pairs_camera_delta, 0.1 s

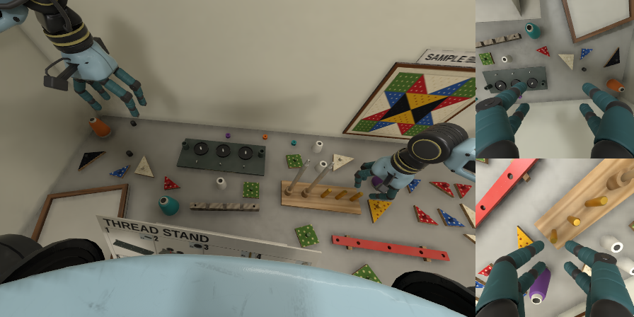R 397 83 560, 0 52 86, -68 -63 38, 30, tips 19 -23 131, 19 23 132, -19 22 131, -19 -23 132. L -282 -131 440, 1 51 86, -98 -18 11, 80, tips 18 48 131, 19 -48 131, -19 -49 131, -19 48 131. Base. Head 5 59. Camera 622, 0 -51 -86

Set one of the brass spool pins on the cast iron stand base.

R: position x=+0 y=+5 z=+8 grip=-2 thumb thumb_x=+0 thumb_y=+0 thumb_z=+0 index index_x=+0 index_y=-1 index_z=+0 middle middle_x=+0 middle_y=+0 middle_z=+0 ring ring_x=+0 ring_y=+1 ring_z=-1 | L: position x=+0 y=+0 z=+0 grip=+1 thumb thumb_x=+0 thumb_y=+0 thumb_z=+0 index index_x=+0 index_y=+0 index_z=+0 middle middle_x=+0 middle_y=+0 middle_z=+0 ring ring_x=+0 ring_y=+0 ring_z=+0 | base forward=+0 left=+0 turn_left=+0.0
